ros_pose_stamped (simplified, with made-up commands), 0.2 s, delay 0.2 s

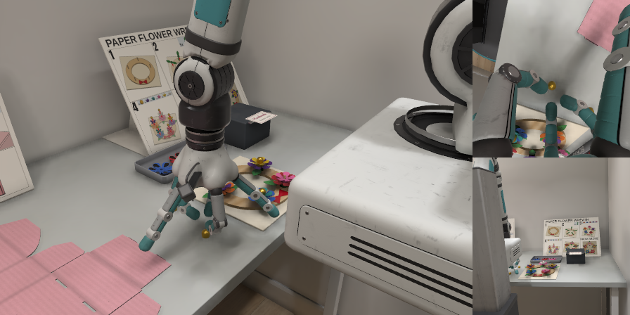R 390 67 33, 0 0 -100, 88 -47 0, 26, tips 0 -21 132, 112 -36 130, 13 17 133, -12 17 133, -113 -37 129. Base. Camera 16 496 442, 53 -72 -45, -80 -60 3
pose: {position: {x: 0.3903, y: 0.0673, z: 0.0329}, orientation: {x: 0.858, y: 0.514, z: 0.000, w: 0.002}}
gripper: {position: 0.0259}
thumb: {thumb_x: 0.0000, thumb_y: -0.0210, thumb_z: 0.1322}
index: {index_x: 0.1120, index_y: -0.0363, index_z: 0.1301}
middle: {middle_x: 0.0126, middle_y: 0.0172, middle_z: 0.1325}
ring: {ring_x: -0.0120, ring_y: 0.0166, ring_z: 0.1327}
little: {little_x: -0.1125, little_y: -0.0367, little_z: 0.1291}
base: {forward: 0.0000, left: 0.0000, turn_left: 0.000}

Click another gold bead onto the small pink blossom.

pose: {position: {x: 0.3936, y: 0.0640, z: 0.0055}, orientation: {x: 0.858, y: 0.514, z: 0.000, w: 0.002}}
gripper: {position: 0.0262}
thumb: {thumb_x: 0.0000, thumb_y: -0.0204, thumb_z: 0.1322}
index: {index_x: 0.1121, index_y: -0.0363, index_z: 0.1295}
middle: {middle_x: 0.0126, middle_y: 0.0179, middle_z: 0.1325}
ring: {ring_x: -0.0120, ring_y: 0.0168, ring_z: 0.1327}
little: {little_x: -0.1124, little_y: -0.0367, little_z: 0.1292}
